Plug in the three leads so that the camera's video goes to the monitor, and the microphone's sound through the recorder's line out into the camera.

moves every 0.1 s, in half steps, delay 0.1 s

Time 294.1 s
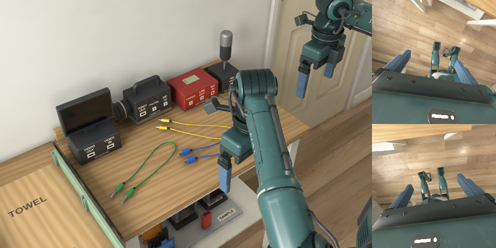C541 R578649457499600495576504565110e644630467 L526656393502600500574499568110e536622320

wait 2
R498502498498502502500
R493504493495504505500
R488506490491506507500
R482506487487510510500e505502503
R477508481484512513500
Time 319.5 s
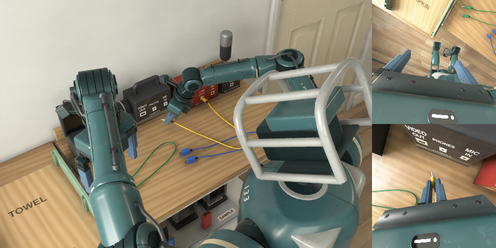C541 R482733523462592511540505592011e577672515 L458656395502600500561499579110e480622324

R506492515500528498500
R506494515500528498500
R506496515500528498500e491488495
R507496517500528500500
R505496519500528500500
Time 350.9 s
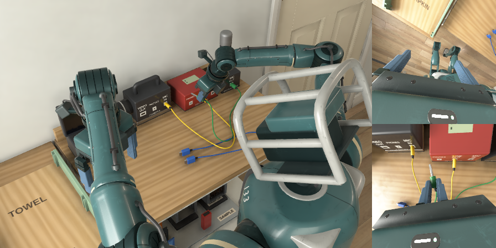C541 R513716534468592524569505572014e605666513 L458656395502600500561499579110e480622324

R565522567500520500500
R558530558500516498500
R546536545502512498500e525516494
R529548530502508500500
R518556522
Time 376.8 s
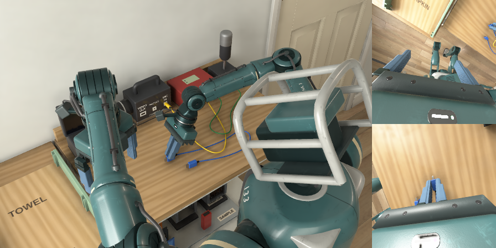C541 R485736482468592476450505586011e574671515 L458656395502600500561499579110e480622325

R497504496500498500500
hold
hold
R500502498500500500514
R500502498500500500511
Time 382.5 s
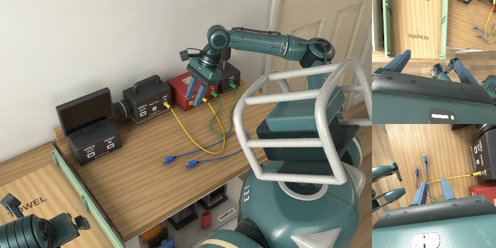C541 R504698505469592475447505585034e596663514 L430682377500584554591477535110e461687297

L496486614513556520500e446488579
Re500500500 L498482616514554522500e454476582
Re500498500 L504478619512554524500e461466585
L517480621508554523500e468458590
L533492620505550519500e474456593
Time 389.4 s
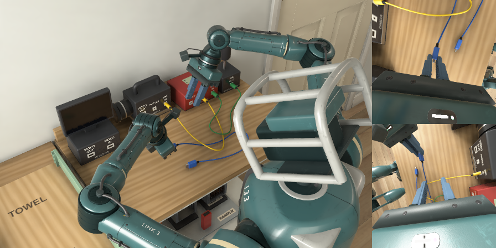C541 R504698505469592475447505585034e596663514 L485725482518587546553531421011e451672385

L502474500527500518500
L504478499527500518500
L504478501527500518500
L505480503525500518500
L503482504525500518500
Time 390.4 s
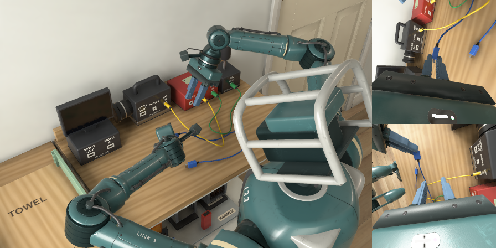C541 R504698505469592475447505585034e596663514 L487714483492555583533580450011e448669375

L502486500527500520500
L502486502527500518500
L503486504527500518500
L502486502527500518500
L502488500527500518500
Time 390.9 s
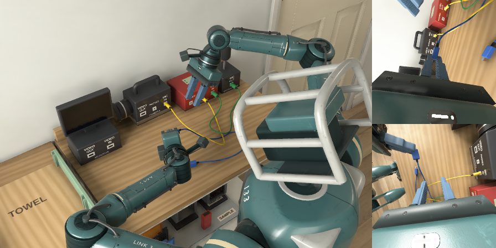C541 R504698505469592475447505585034e596663514 L488710483485530594517595473011e446680374

L504488499527500520500
L504490499525500516500e502538500
L502492500520500513500
L502496500516500512500
L502496500511500508500
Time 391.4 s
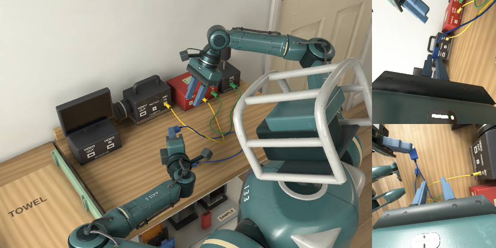C541 R504698505469592475447505585034e596663514 L488708483482505598502600495011e446692373

hold
hold
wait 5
R492502485
R483506466500498500505
R476510447
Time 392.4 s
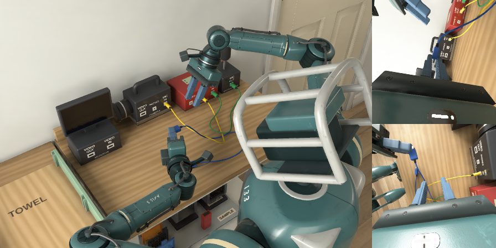C541 R503698504469592475447505585034e595663514 L489707483482502598500600498011e446694373

R471512434500498500503
R472512436500498500500
R473512445500498500500
R480508461500498500500
R485504472
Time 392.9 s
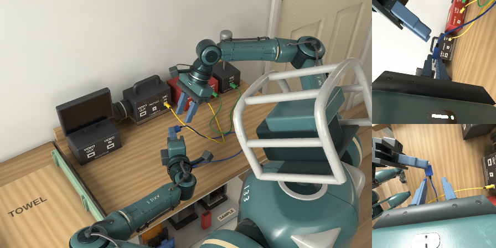C541 R496701488470592475446505584038e587661514 L488707483482502598500600498011e446694373

R492502485
hold
R500500498
hold
hold
hold
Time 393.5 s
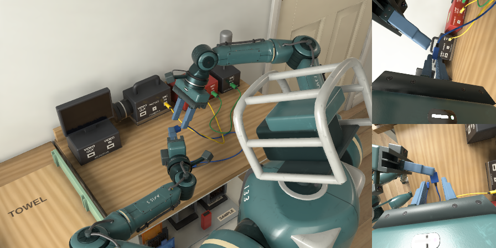C541 R494702484470592475445505583038e585660513 L489707483482502598500600498011e446694373

R498504500
R496508499500500500496
R495514497
R493518497500500500497
R493518497e496500499
R493514497
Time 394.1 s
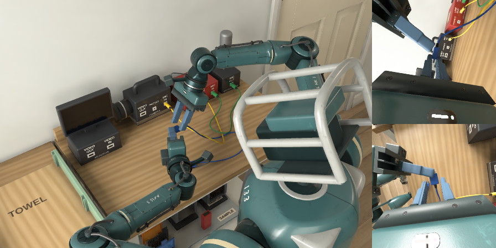C541 R493705484470592475445505583032e584661513 L489707483482502598500600498011e446694373

R495508497
R500508498
R502508498
hold
hold
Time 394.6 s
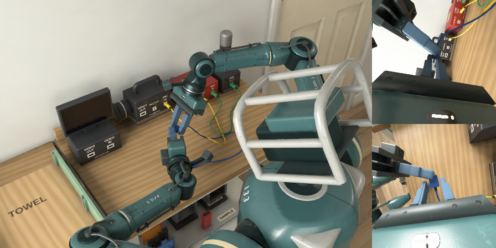C541 R492707483470592475445505583032e583661513 L489707483482502598500600498011e446694373

R498500500500500500468
hold
R500500500
hold
hold
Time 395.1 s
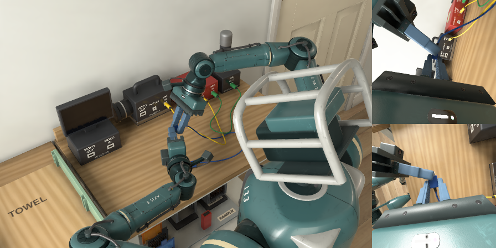C541 R492708483470592475445505583021e583661513 L489707483482502598500600498011e446694373

L498500500
hold
hold
L498500500500500500515
hold
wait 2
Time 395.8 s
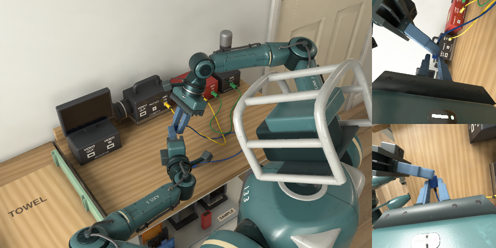C541 R492708483470592475445505583020e583661513 L488707483482502598500600498025e446694373

L503500491500500500504
L507500479
L509500466
L509500456
L506500459e494498475
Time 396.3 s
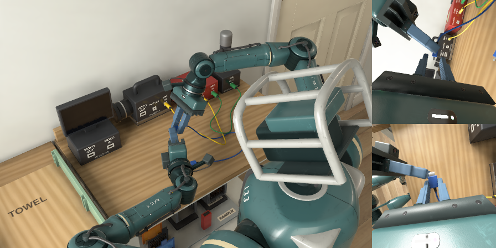C541 R492708483470592475445505583020e583661513 L489707479482502598500600498030e445694370

L506500471
L503500483
L501502492
hold
hold
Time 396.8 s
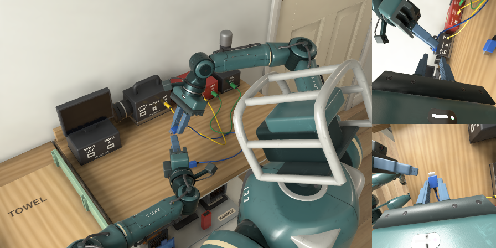C541 R492708483470592475445505583020e583662513 L490707471482502598500600498030e444694365

hold
R497500507500506500500 L496496499495500497500
R494500515500516500500 L493490497489500492504
R490502526500526500500 L491484493479500485500
R487504532500532500500 L490482489473500482500
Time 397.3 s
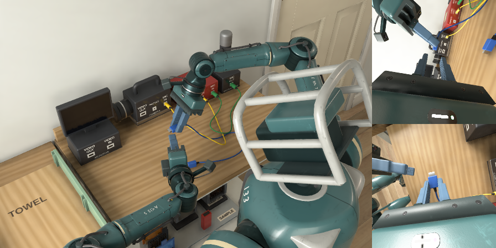C541 R491708485468592477452505588020e583661513 L489706471482508598504600492034e443692364

R485506533500534500500e499488496 L488480488471500480500
R485508531500534500500 L488480488471500480500
R481508531500534502500 L490478487471500480500
R481510531500534502500 L490480487471500480500
R482510529500534500500 L490480485471500480503e517420477
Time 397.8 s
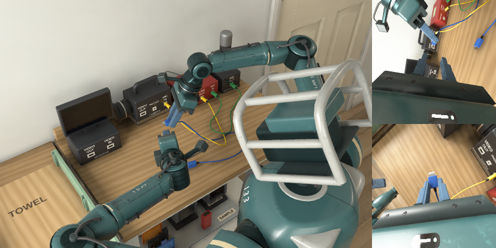C541 R486710494462592488483505598020e582660513 L486700468487538592522591466034e443673359

R482510529500536500500 L489478483470500478500
R480510529500536500500 L489478483470498478495
R481512531500534500500e479488493 L491478483468500479500
R480516529502534500500 L492480485469500481500
R480520527502534500500 L492478487471500480500
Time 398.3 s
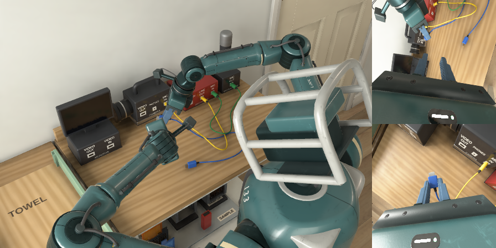C541 R481713502461592501516506599020e577658511 L483694463496564577538572442032e448654353

R480524525500534500500 L492480487470500478500
R481528523500536500500 L492480487470500478500
R481530523500536500500 L494480487471500480500
R479532523500534500500e464500489 L494478485471500480500
R478532526500534502500 L494476485470500478500
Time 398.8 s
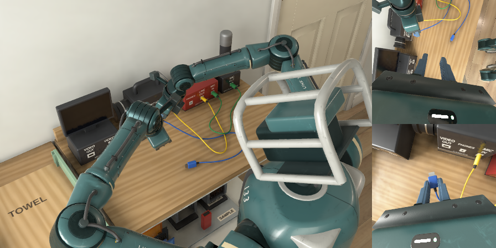C541 R475720509464592514548505588020e569657509 L481688460510582557549545426032e450651355

R478532528500534500500 L494474485472500478500
R476530530500534500500 L494474487471500480500e511490529
R477528534502534500500 L496474488471500480500
R477522536502530500500 L498476490475500484500
R479518536500526500500 L496480490479500485500
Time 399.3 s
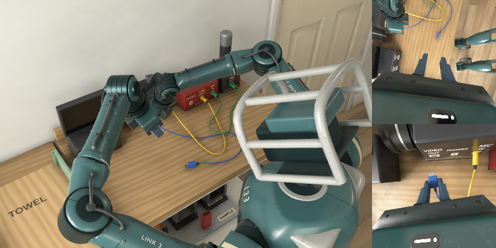C541 R468729517470592526574505567020e557660506 L480680456527591533555513418032e452649363

R484512529500520500500 L497484492484500488500
R489508520500512500500e480504489 L497490496489500494500
R494504511500506500500 L500496498493500497500
R497502505500504500500 L500498498
R498500500
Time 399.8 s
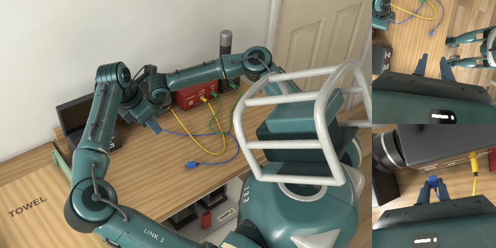C541 R464732523475592529582505557020e551663503 L479677455534591522556499417032e453649368

hold
L498500500
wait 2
R498500500
R498498502
R498498502500498500500
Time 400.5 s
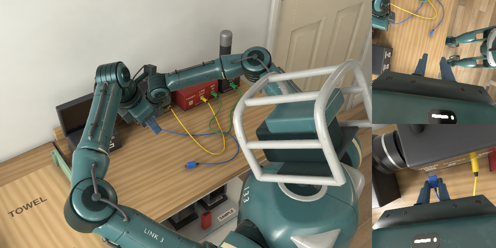C541 R464731523475592529583505556020e550663503 L479677455534591522556499417032e453649368

R496498503
R497498505
R497500505
R497500505
R497500505
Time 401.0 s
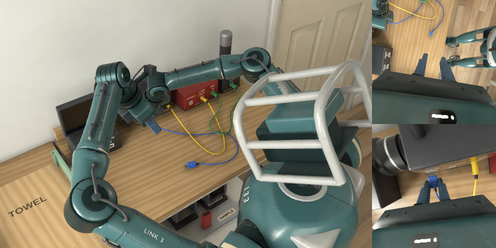C541 R463731524474592529582505557020e550663503 L479677455534591522556499417032e453649368

R497500505
hold
hold
R500500502
hold
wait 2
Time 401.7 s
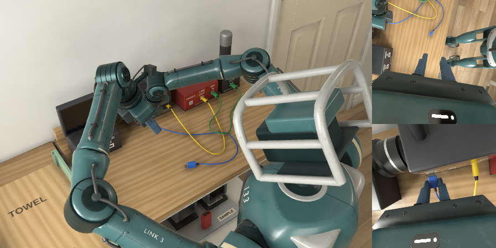C541 R463731525475592529582505557020e549664503 L479677455534591522556499417032e453649368

hold
R498498502
R497500505
R495500505
R495500507
R493500509
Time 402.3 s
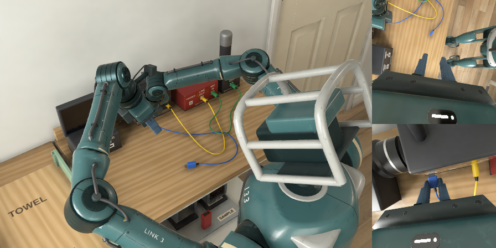C541 R463731525475593528582505557020e549664503 L479677454534591522556500417032e453649368

R491500509
R491500509
R491500509
R491500509
hold
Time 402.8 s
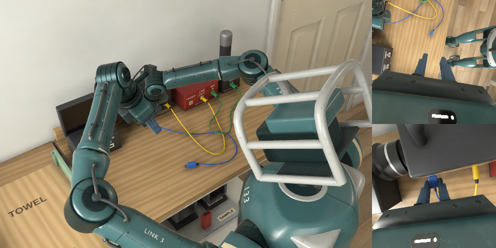C541 R462731526475593528582505557020e548665502 L479677454534591522556500417032e453649368

hold
hold
hold
R493500507
R491500507
hold
R491500509
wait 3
R493500507
R493500505
